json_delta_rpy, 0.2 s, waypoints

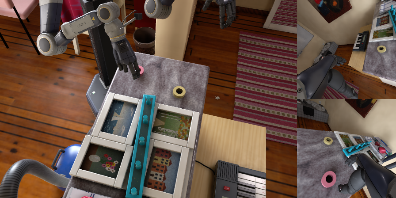R 474 -86 1068, 3 9 -100, 99 -12 2, 69, tips 15 5 124, 24 89 126, 6 89 125, -10 40 66, -21 39 59. L 520 260 1221, 0 0 -100, -100 0 0, 96, tips 15 12 123, 21 -106 124, 4 -106 125, -13 -107 122, -28 -104 102. Camera 1050 -352 1831, -46 28 -85, 51 86 1

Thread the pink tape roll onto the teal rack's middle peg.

{"right": {"position": {"x": -13.6, "y": 27.8, "z": 3.8}, "rotation": {"roll": -0.1, "pitch": 0.2, "yaw": 0.0}, "grip": 0.73, "thumb": {"thumb_x": 0.3, "thumb_y": -0.4, "thumb_z": 0.0}, "index": {"index_x": -0.1, "index_y": 0.0, "index_z": -0.3}, "middle": {"middle_x": 0.0, "middle_y": 0.3, "middle_z": 0.0}, "ring": {"ring_x": 0.0, "ring_y": 0.0, "ring_z": 0.3}, "little": {"little_x": 0.4, "little_y": 0.1, "little_z": -0.2}}, "left": {"position": {"x": 0.0, "y": 0.9, "z": -0.1}}}
